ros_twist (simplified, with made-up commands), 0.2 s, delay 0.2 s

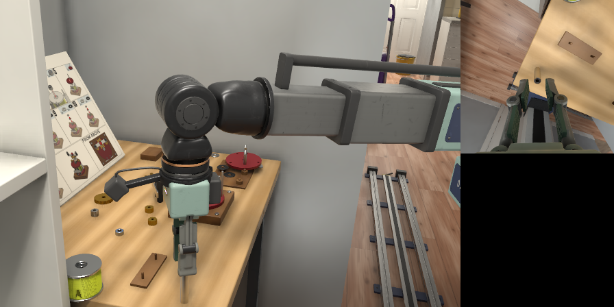R 664 287 79, 0 0 -100, 37 -93 0, 27. Base. Camera 557 847 466, 8 -93 -36, -99 -10 4

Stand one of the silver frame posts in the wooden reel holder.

twist: {linear: {x: 0.000, y: 0.000, z: -0.053}, angular: {x: 0.00, y: 0.00, z: 0.00}}
gripper: {position: 0.027}
cmd_vel: {linear: {x: 0.000, y: 0.000}, angular: {z: 0.00}}
